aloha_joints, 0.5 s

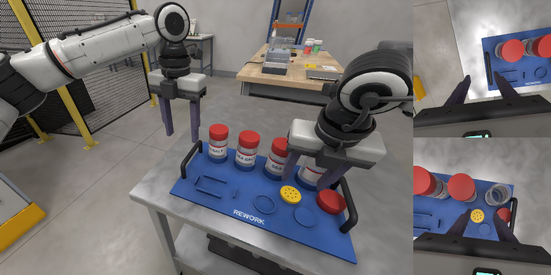R joints 117 29 -105 105 -82 81 -103, 474 -101 71, 24 -3 -97, -5 -100 2, 66. L joints 105 41 -85 88 101 -105 47, 490 223 118, -1 0 -100, -4 -100 0, 70. Torso joints 205. Base. Camera 152 29 389, 76 27 -60, 34 -94 0
[1.835, 0.713, -1.486, 1.543, 1.771, -1.837, 0.820, 0.54, 2.035, 0.499, -1.826, 1.837, -1.426, 1.407, -1.798, 0.51, 0.205, 0.000, 0.000, 0.000]

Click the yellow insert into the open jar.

[1.835, 0.714, -1.486, 1.542, 1.772, -1.837, 0.819, 0.54, 1.956, 0.409, -1.814, 1.592, -1.219, 1.494, -1.971, 0.51, 0.205, 0.000, 0.000, 0.000]
